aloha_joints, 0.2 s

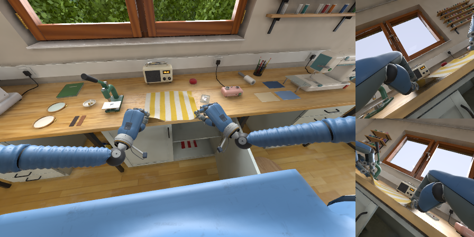R joints 70 65 61 119 -70 53 -42, 644 -226 861, 73 37 -57, 51 26 82, 0, tips 26 64 198, 32 84 201, 11 72 101, -19 69 90. L joints 66 47 67 120 -50 70 -63, 666 112 863, 78 -25 -58, -55 18 -82, 0, tips 25 -62 198, 30 -84 201, 11 -72 102, -18 -69 90. Torso joints 250. Head -8 46. Camera 98 -12 1414, 68 -10 -72, -14 -99 0
[1.149, 0.826, 1.169, 2.093, -0.870, 1.216, -1.100, 0.00, 0.025, -0.062, 0.198, 0.030, -0.084, 0.201, 0.011, -0.072, 0.102, -0.018, -0.069, 0.090, 1.229, 1.130, 1.067, 2.070, -1.227, 0.923, -0.742, 0.00, 0.026, 0.064, 0.198, 0.032, 0.084, 0.201, 0.011, 0.072, 0.101, -0.019, 0.069, 0.090, 0.250, -0.139, 0.804]

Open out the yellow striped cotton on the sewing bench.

[1.148, 0.825, 1.169, 2.092, -0.870, 1.218, -1.099, 0.00, 0.030, -0.094, 0.185, 0.037, -0.049, 0.185, 0.011, -0.071, 0.102, -0.018, -0.069, 0.090, 1.225, 1.134, 1.062, 2.079, -1.233, 0.928, -0.744, 0.00, 0.031, 0.097, 0.185, 0.036, 0.050, 0.186, 0.011, 0.072, 0.101, -0.019, 0.069, 0.090, 0.250, -0.140, 0.804]
